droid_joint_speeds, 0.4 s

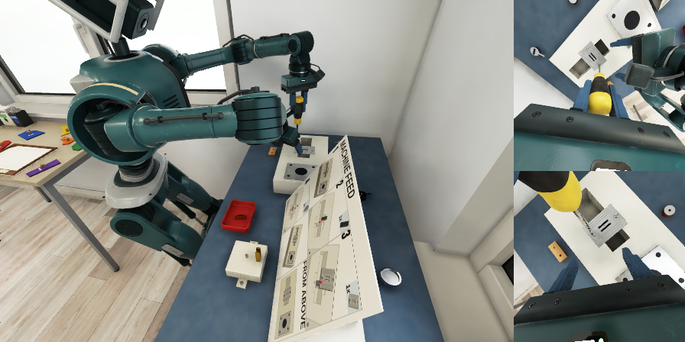R joints 98 21 -114 104 -114 46 -126, 482 21 100, 37 34 -86, 67 -74 0, 80. L joints 94 18 -82 77 92 -100 -15, 519 64 228, 0 0 -100, -96 -27 0, 29. Torso joints 366. Base. Camera 316 -705 577, 4 79 -62, 99 -10 -7

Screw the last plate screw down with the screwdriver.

[0.02, 0.00, 0.01, 0.01, 0.03, 0.01, -0.01, 0.27, 0.05, 0.00, -0.05, -0.02, 0.06, 0.04, 2.21, 1.00, -0.009, 0.000, 0.000, 0.000]
